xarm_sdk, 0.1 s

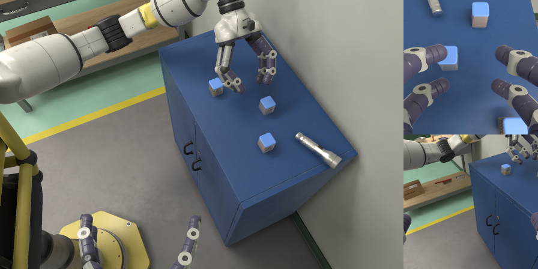R 446 -114 255, 18 96 -23, 97 -20 -10, 202, tips 29 -117 235, 29 116 235, -29 116 235, -29 -116 235. L 849 329 117, 13 -71 -69, -98 -19 1, 70, tips 29 48 235, 29 -48 234, -29 -48 235, -29 47 234. Camera 552 -269 951, 10 46 -88, 98 -21 0
right.set_servo_cartesian([445.5, -114.5, 254.6, -156.7, -75.4, 55.6])
right.set_gripper_position(850)
right.move_thumb(29.5, -116.6, 234.6)
right.move_index(29.5, 116.4, 234.7)
right.move_middle(-29.5, 116.4, 234.7)
right.move_ring(-29.5, -116.4, 234.7)
left.set_servo_cartesian([849.2, 329.0, 116.6, 178.8, -46.3, -78.0])
left.set_gripper_position(297)
left.move_thumb(29.5, 48.1, 234.7)
left.move_index(29.5, -47.9, 234.4)
left.move_middle(-29.5, -48.1, 234.5)
left.move_ring(-29.5, 47.2, 234.2)

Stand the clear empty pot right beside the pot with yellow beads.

right.set_servo_cartesian([445.5, -114.9, 254.7, -156.6, -75.4, 55.4])
left.set_servo_cartesian([887.1, 303.3, 115.7, 180.1, -46.7, -78.0])
left.set_gripper_position(296)
left.move_index(29.5, -48.0, 234.3)
left.move_middle(-29.5, -48.1, 234.6)
left.move_ring(-29.5, 47.2, 234.0)
